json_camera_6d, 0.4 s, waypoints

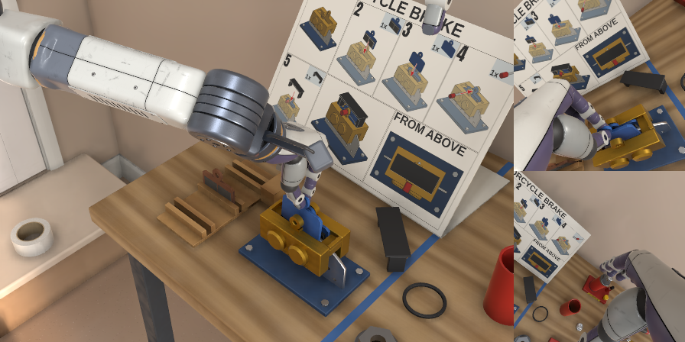R 182 -151 532, 2 76 65, 68 -49 55, 96, tips 15 -12 123, 21 106 124, 4 106 125, -13 107 122, -28 104 102. L 61 34 816, 7 75 66, -63 54 -56, 0, tips 15 -40 123, 17 -50 125, 6 -45 63, -10 -43 56, -22 -42 51. Camera 1554, -2 -76 -65
{"right": {"position": [0.182, -0.151, 0.532], "rotation": [-0.737, -0.427, 0.524, 0.676, -0.490, 0.551], "gripper": 0.096, "thumb": [0.015, -0.012, 0.123], "index": [0.021, 0.106, 0.124], "middle": [0.004, 0.106, 0.125], "ring": [-0.013, 0.107, 0.122], "little": [-0.028, 0.104, 0.102]}, "left": {"position": [0.061, 0.034, 0.816], "rotation": [0.774, 0.375, -0.510, -0.629, 0.543, -0.556], "gripper": 0.000, "thumb": [0.015, -0.040, 0.123], "index": [0.017, -0.050, 0.125], "middle": [0.006, -0.045, 0.063], "ring": [-0.010, -0.043, 0.056], "little": [-0.022, -0.042, 0.051]}}

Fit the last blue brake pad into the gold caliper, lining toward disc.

{"right": {"position": [0.182, -0.150, 0.533], "rotation": [-0.737, -0.427, 0.524, 0.676, -0.490, 0.551], "gripper": 0.096, "thumb": [0.015, -0.012, 0.123], "index": [0.021, 0.106, 0.124], "middle": [0.004, 0.106, 0.125], "ring": [-0.013, 0.107, 0.122], "little": [-0.028, 0.104, 0.102]}, "left": {"position": [0.059, 0.037, 0.813], "rotation": [0.780, 0.371, -0.504, -0.622, 0.547, -0.561], "gripper": 0.000, "thumb": [0.017, -0.047, 0.121], "index": [0.018, -0.042, 0.122], "middle": [0.006, -0.045, 0.063], "ring": [-0.010, -0.043, 0.056], "little": [-0.022, -0.042, 0.051]}}
